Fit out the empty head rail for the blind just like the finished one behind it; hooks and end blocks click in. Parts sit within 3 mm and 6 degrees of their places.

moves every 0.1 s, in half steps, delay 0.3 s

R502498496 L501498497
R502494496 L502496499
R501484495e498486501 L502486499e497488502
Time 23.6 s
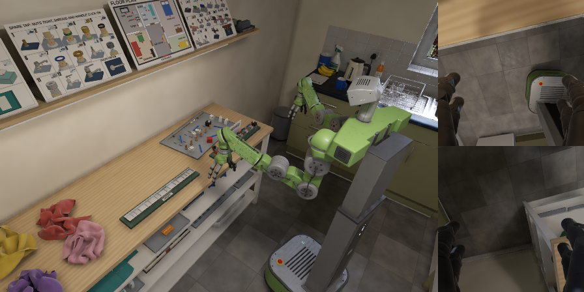C536 R664764718501600500422501438126t518426647i518574647m482574647r482426647e683726647 L520764551500600500578500562126t518574647i518426647m482426647r482574647e587728523

R501472495e497472499 L502474499e497476502
R501460495e499460498 L501460497e498462501
R501450495e498452501 L502452496e498454501
R502442496e499448503 L502444496e497448502
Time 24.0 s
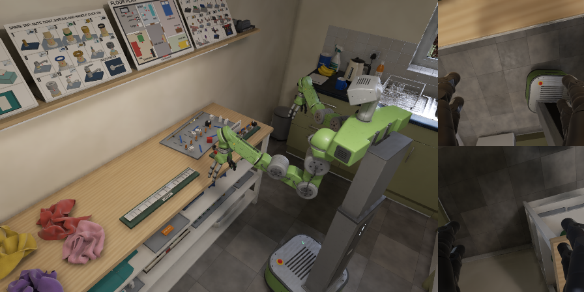C536 R664763718501600500422501438126t518426647i518574647m482574647r482426647e683724647 L520762551500600500578500562126t518574647i518426647m482426647r482574647e587727523

R502448496e498452501 L501448497e497452502
R502454496e500456500 L502456499e497456502
R501460495e499458498 L502460499e497460502
R501452495e498454501 L502454499e497458502
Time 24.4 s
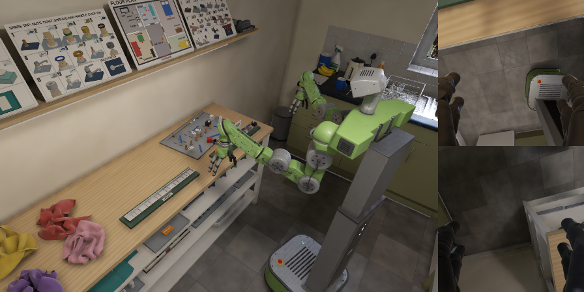C536 R664751718501600500422501438126t518426647i518574647m482574647r482426647e683715647 L520751551500600500578500562126t518574647i518426647m482426647r482574647e587717523

R501452495e498454501 L501454497e497456502
R502456496e498456501 L501458497e497458502
R502458496e500458500 L501460497e497460502
R501460495e500458500 L502460499e497462502
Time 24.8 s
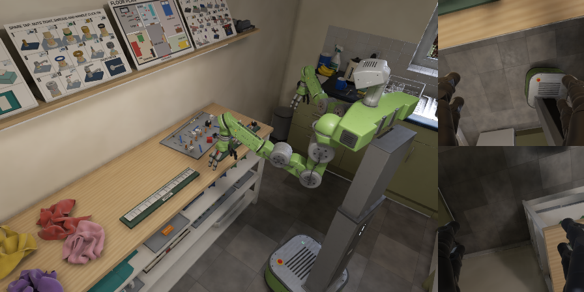C536 R664743718501600500422501438126t518426647i518574647m482574647r482426647e683705647 L520743551500600500578500562126t518574647i518426647m482426647r482574647e587707523

R501456495e499456498 L502458499e498460501
R501454495e499454498 L503456498e498456501
R501456495e500454500 L502456496e498458501
R503464493e499460498 L501464497e497466502
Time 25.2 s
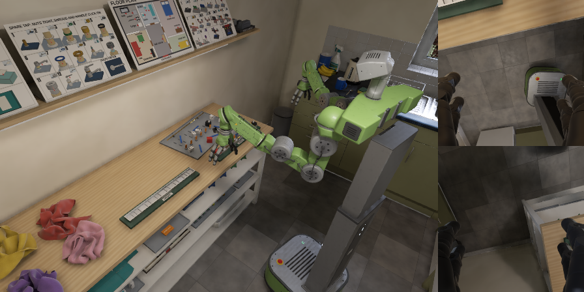C536 R664733718501600500422501438126t518426647i518574647m482574647r482426647e683696647 L520733551500600500578500562126t518574647i518426647m482426647r482574647e587698523

R504474495e499470498 L501476497e497476502
R502486496
hold
hold
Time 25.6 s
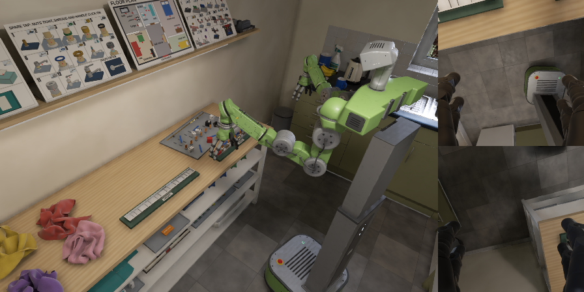C536 R664725718501600500422501438126t518426647i518574647m482574647r482426647e683687647 L520724551500600500578500562126t518574647i518426647m482426647r482574647e587689523

hold
hold
R508498481500508500500
R511502472500516500500
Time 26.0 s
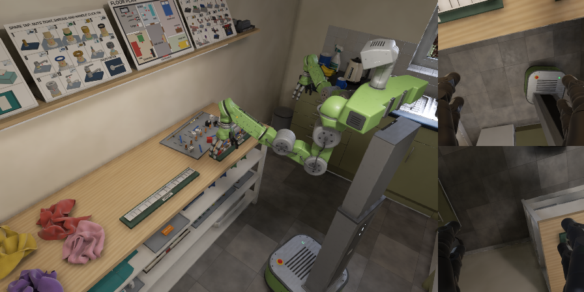C536 R664724718501600500422501438126t518426647i518574647m482574647r482426647e683686647 L520724551500600500578500562126t518574647i518426647m482426647r482574647e587688523

R510504471500520500500
R511504468500518500500
R511504463500518500500
R511500468500518500500
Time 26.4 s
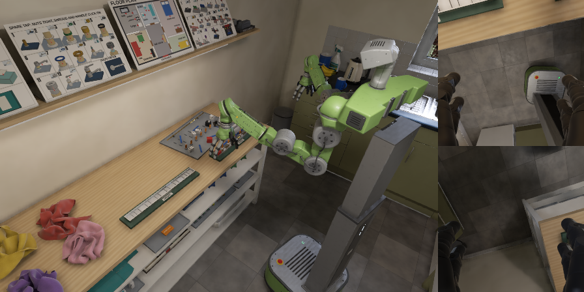C536 R665725715501600500417501444126t518426647i518574647m482574647r482426647e683690646 L520724551500600500578500562126t518574647i518426647m482426647r482574647e587688523

R509498472500518500500
R509502472500518500500
R515508456498528501500
R524514432498544501500
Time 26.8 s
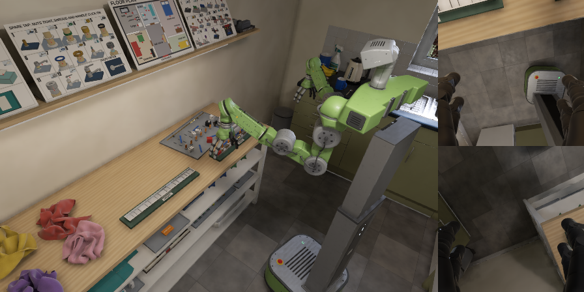C536 R667726709501600500410501456126t518426647i518574647m482574647r482426647e685692640 L520724551500600500578500562126t518574647i518426647m482426647r482574647e587688523

R532516413500554500500
R535518402499564498500
R534522401497572499500
R530526417496576500500
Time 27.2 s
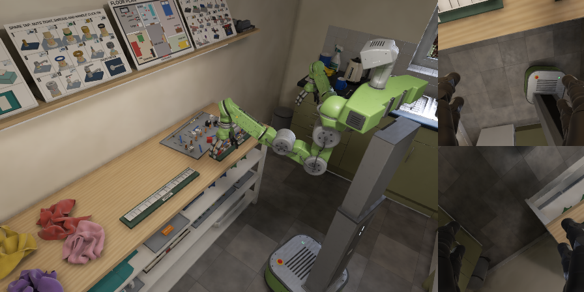C536 R670729697501600500402501480126t518426647i518574647m482574647r482426647e688694630 L520724551500600500578500562126t518574647i518426647m482426647r482574647e587688523

R524526439496576500500e517514443
R517526466497574499500e510512466
R512528486497574499500e505512485
R510526497498576501500e504512495
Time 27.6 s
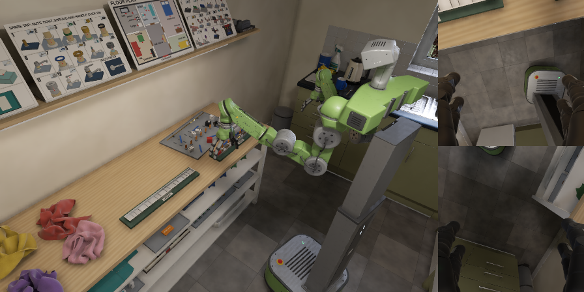C536 R676733680500600500404500526126t518426647i518574647m482574647r482426647e693699610 L520724551500600500578500562126t518574647i518426647m482426647r482574647e587688523

R512524500498574501500e503510498
R511520498500566500500e502510499
R508518498500556500500e502508499
R506512499500542500500e502504499
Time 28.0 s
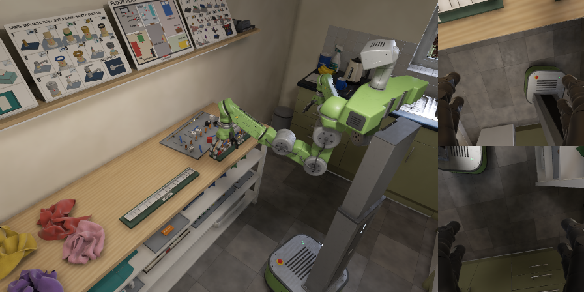C536 R678740675500600499438501578126t518426647i518574647m482574647r482426647e695702605 L520724551500600500578500562126t518574647i518426647m482426647r482574647e587688523

R506508499500526500500
R503504498500512500500
R502500499
hold
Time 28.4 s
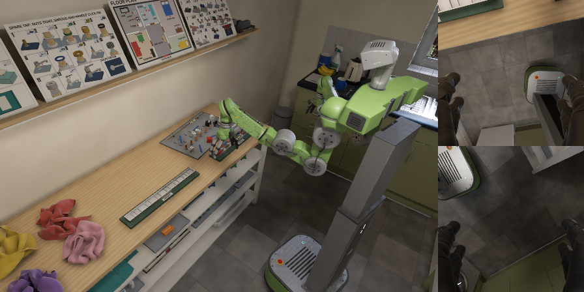C536 R679743676499600499471501596126t518426647i518574647m482574647r482426647e696704604 L520724551500600500578500562126t518574647i518426647m482426647r482574647e587688523

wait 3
R502498496
hold
R503498498
hold
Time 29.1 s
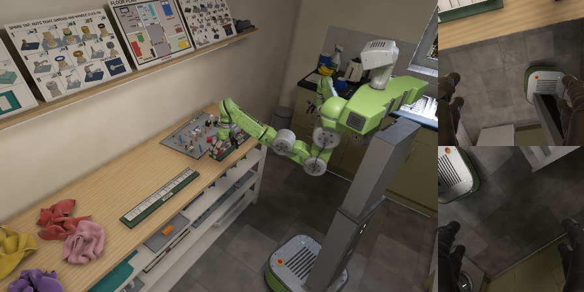C536 R679744676499600499474501597126t518426647i518574647m482574647r482426647e696704604 L520724551500600500578500562126t518574647i518426647m482426647r482574647e587688523

hold
hold
B502500502
B506500508
B512501518
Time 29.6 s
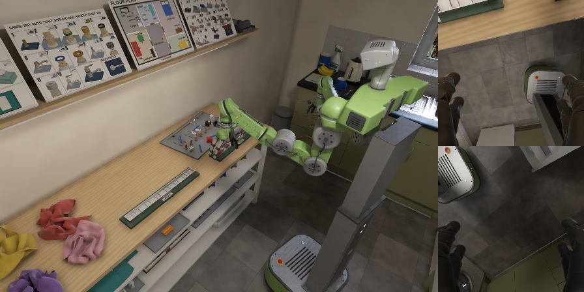C536 R680744675499600499474501597126t518426647i518574647m482574647r482426647e696704604 L520724551500600500578500562126t518574647i518426647m482426647r482574647e587688523

B520501528
R496500500 B527502537
B532502544
B537503552
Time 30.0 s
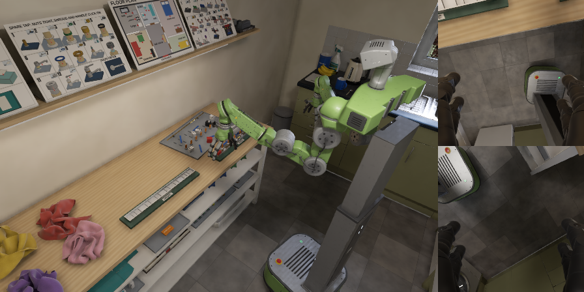C536 R672743678499600499470501595126t518426647i518574647m482574647r482426647e692704607 L518723547499600500576500565126t518574647i518426647m482426647r482574647e585688523

L499500498 B543504559
B546505565
B549505569
B552505574
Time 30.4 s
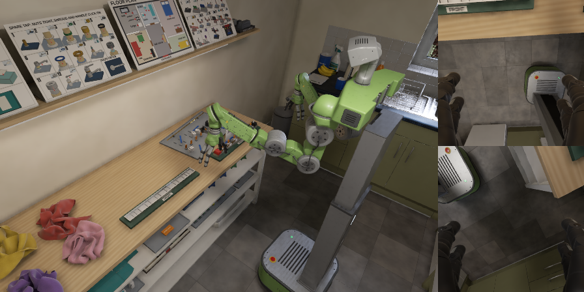C536 R639744687499600498457501590126t518426647i518574647m482574647r482426647e672704618 L505724536500600500566500575126t518574647i518426647m482426647r482574647e577688521

B554505576
B555506577
B555506577
B555506576
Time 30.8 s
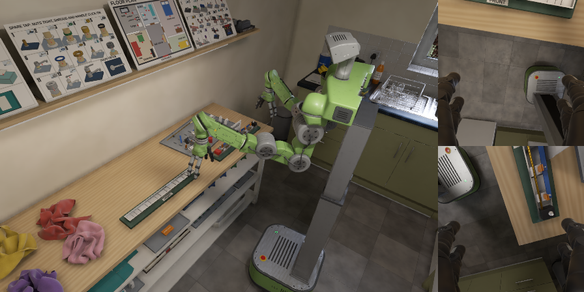C536 R597743690500600498441501581126t518426647i518574647m482574647r482426647e637704629 L492724517500600500551500586126t518574647i518426647m482426647r482574647e564688515

B553505574
B550505570
B546505565
B542504559
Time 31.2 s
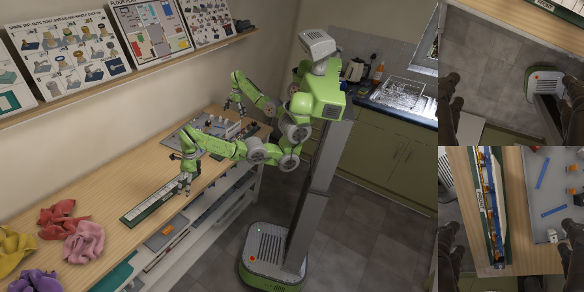C536 R536744682500600498422501563126t518426647i518574647m482574647r482426647e596704633 L479724488500600500527500596126t518574647i518426647m482426647r482574647e551688505

B538503554
B533502546
B527502538
B520501529
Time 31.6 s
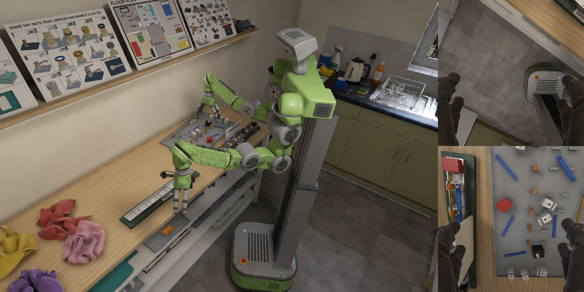C536 R494744665501600499412501547126t518426647i518574647m482574647r482426647e561704629 L475724464500600500509500600126t518574647i518426647m482426647r482574647e543688495

B513501519
B507500510
hold
hold
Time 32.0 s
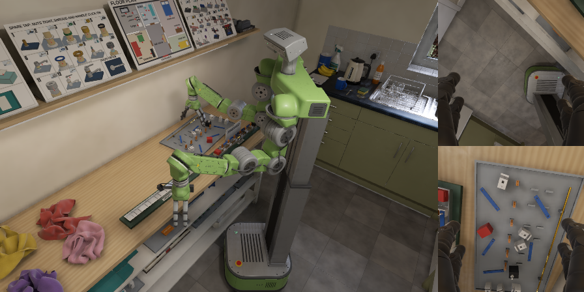C536 R474744654501600499408501538126t518426647i518574647m482574647r482426647e541704623 L475724451500600500499500600126t518574647i518426647m482426647r482574647e539688488

hold
hold
hold
hold
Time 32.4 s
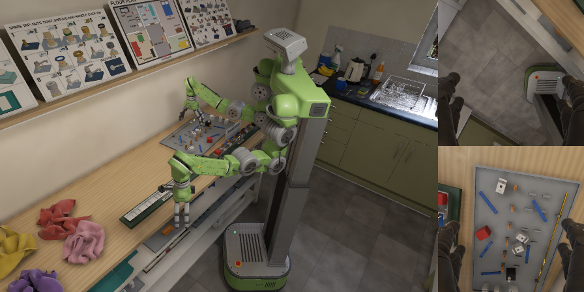C536 R471743651501600499407501537126t518426647i518574647m482574647r482426647e538704622 L476724449500600500497500600126t518574647i518426647m482426647r482574647e538688487

hold
hold
hold
hold
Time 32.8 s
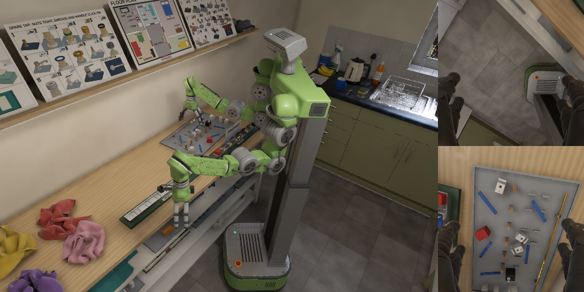C536 R471744652501600499407501537126t518426647i518574647m482574647r482426647e538704622 L476724449500600500497500600126t518574647i518426647m482426647r482574647e538688487

E490507
E465525
E431550
E400573
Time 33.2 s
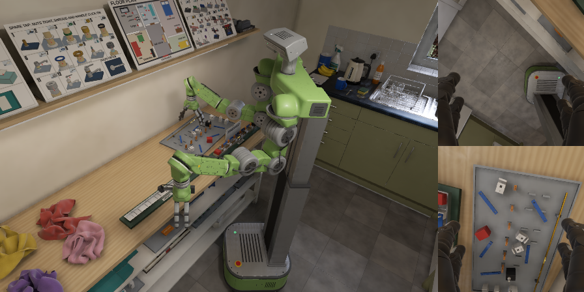C536 R471743652501600499407501537126t518426647i518574647m482574647r482426647e538704622 L476724450500600500497500600126t518574647i518426647m482426647r482574647e538688487

E383586
E383586
E401572
E435547
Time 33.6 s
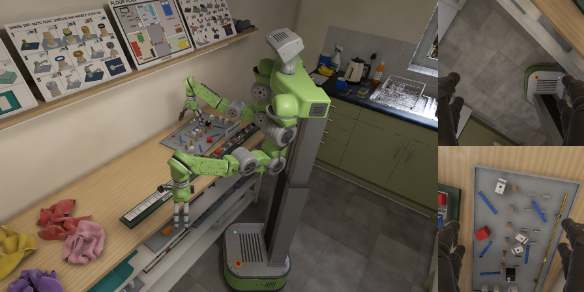C536 R471743652501600499407501537126t518426647i518574647m482574647r482426647e538704622 L476724449500600500497500600126t518574647i518426647m482426647r482574647e538688487

hold
hold
hold
hold
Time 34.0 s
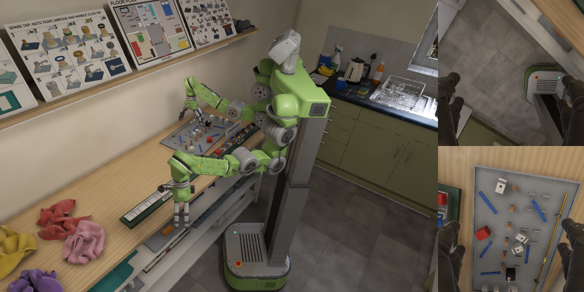C536 R471743652501600499407501537126t518426647i518574647m482574647r482426647e538704622 L476724450500600500497500600126t518574647i518426647m482426647r482574647e538688487

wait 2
R508502510t500502500i500499500m500499500r500501500
R515508525500498500500t500507500i500493500m500493500r500507500
R526516546500494500500t500512500i500488500m500488500r500512500
R537522564500492500500t500511500i500489500m500489500r500511500
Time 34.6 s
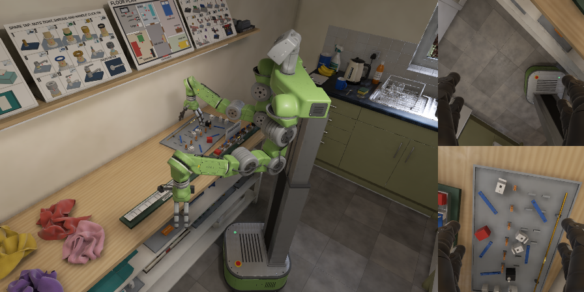C536 R471743652501600499407501537126t518426647i518574647m482574647r482426647e538704622 L476724449500600500497500600126t518574647i518426647m482426647r482574647e538688487

R549530581500490500500t500509499i500489499m500489499r500511499
R557534591500490500500t500506500i500489500m500489500r500511500
R560534596500490500500t500505500i500489500m500489500r500511500
R559532598503488501500t500505500i500488500m500488500r500512500
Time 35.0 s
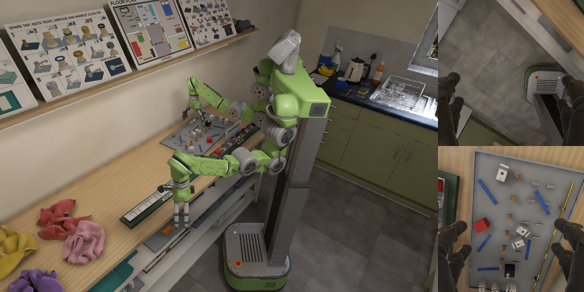C536 R476747661501600498406501533110t518437647i518563647m482563647r482437647e540706625 L476724449500600500497500600126t518574647i518426647m482426647r482574647e538688487

R559532598503488501500t500506500i500489500m500489500r500511500
R558532596502490499500t500508500i500489500m500489500r500511500e509502539
R560532596502490499500t500509500i500488500m500488500r500512500e509496544
R561534597502488499500t500509500i500488500m500488500r500512500
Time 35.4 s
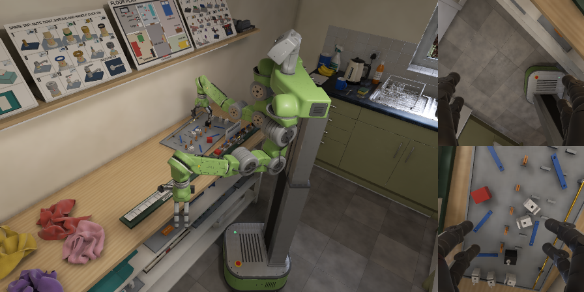C536 R488754681501600498403501525090t518444647i518550647m482550647r482450647e544709632 L476724450500600500497500600126t518574647i518426647m482426647r482574647e538688487

R560536596503488501500t500509500i500488500m500488500r500512500
R556536595503488501500t500509500i500489500m500489500r500511500
R557536597503490501500t500511500i500495500m500495500r500505500
R557534597502490499500t500512500i500496500m500496500r500504500
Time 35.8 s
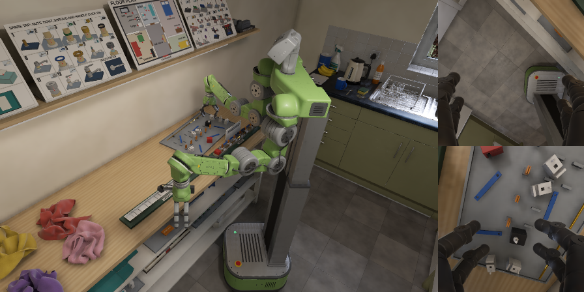C536 R501762702501600498401501517066t518455647i518537647m482537647r482463647e546709641 L476724450500600500497500600126t518574647i518426647m482426647r482574647e538688487

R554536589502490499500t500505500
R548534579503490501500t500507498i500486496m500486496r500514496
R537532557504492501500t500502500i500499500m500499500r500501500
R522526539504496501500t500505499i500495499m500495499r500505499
